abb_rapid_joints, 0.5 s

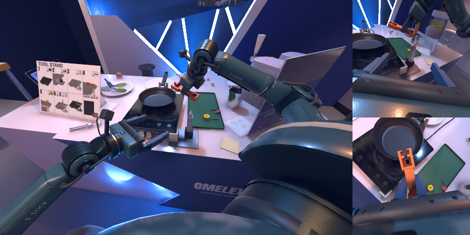R joints 60 68 -43 111 -116 88 15, 511 -374 214, 53 -8 -85, 25 -94 24, 21. L joints 48 19 -65 111 -123 31 -3, 406 -160 191, 21 -96 -19, -98 -21 -1, 110. Torso joints 336. Base. Head -34 40. Camera 100 -47 494, 64 -43 -64, -56 -83 0
T_ROB_R: MoveAbsJ [60.0,68.2,-42.6,111.0,-116.1,88.2,15.1], vmax, fine, tool0;
T_ROB_R: g_MoveTo 20.9;
T_ROB_L: MoveAbsJ [48.4,19.2,-64.6,110.9,-122.8,30.9,-2.5], vmax, fine, tool0;
T_ROB_L: g_MoveTo 110.0;
Set_torso [336.4];
Set_base [0.0,0.0,0.0];
Set_head [-33.9,39.9];

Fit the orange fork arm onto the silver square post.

T_ROB_R: MoveAbsJ [63.5,64.6,-40.9,108.4,-93.9,97.7,-6.5], vmax, fine, tool0;
T_ROB_R: g_MoveTo 0.3;
T_ROB_L: MoveAbsJ [48.4,19.2,-64.6,111.0,-122.9,31.0,-2.5], vmax, fine, tool0;
